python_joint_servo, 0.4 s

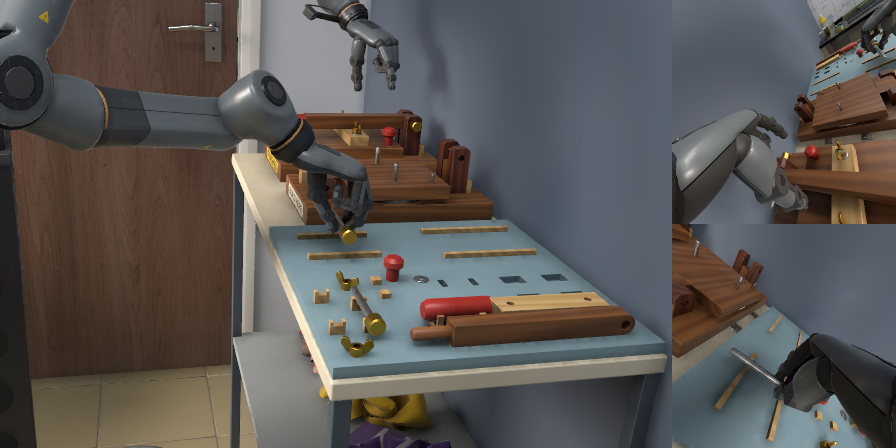R joints -33 26 -31 121 -32 -48 58, 373 -214 863, 14 -2 -99, 97 -18 14, 3, tips 16 37 123, 24 57 125, 6 57 124, -14 42 56. L joints 49 57 -53 71 119 -52 -65, 652 234 979, 8 -19 -98, -38 90 -21, 56, tips 17 3 124, 28 -95 125, 6 -44 75, -13 -41 66. Torso joints 786. Base. Camera -91 -1167 1246, 41 85 -34, 91 -41 6
right.servo_j([-0.579, 0.456, -0.538, 2.107, -0.560, -0.840, 1.008])
right.gripper.move(0.003)
right.move_thumb(0.016, 0.037, 0.123)
right.move_index(0.024, 0.057, 0.125)
right.move_middle(0.006, 0.057, 0.124)
right.move_ring(-0.014, 0.042, 0.056)
left.servo_j([0.863, 0.986, -0.926, 1.240, 2.073, -0.908, -1.133])
left.gripper.move(0.056)
left.move_thumb(0.017, 0.003, 0.124)
left.move_index(0.028, -0.095, 0.125)
left.move_middle(0.006, -0.044, 0.075)
left.move_ring(-0.013, -0.041, 0.066)
torso.move(0.786)
base.move(0.000, 0.000, 0.000)

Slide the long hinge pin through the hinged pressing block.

right.servo_j([-0.424, 0.293, -0.654, 1.985, -0.649, -0.956, 1.011])
right.gripper.move(0.000)
right.move_thumb(0.020, 0.064, 0.111)
right.move_index(0.023, 0.041, 0.118)
right.move_middle(0.006, 0.045, 0.118)
right.move_ring(-0.013, 0.042, 0.056)
left.servo_j([0.862, 0.988, -0.926, 1.244, 2.073, -0.906, -1.132])
left.move_thumb(0.017, 0.002, 0.124)
left.move_index(0.028, -0.096, 0.125)
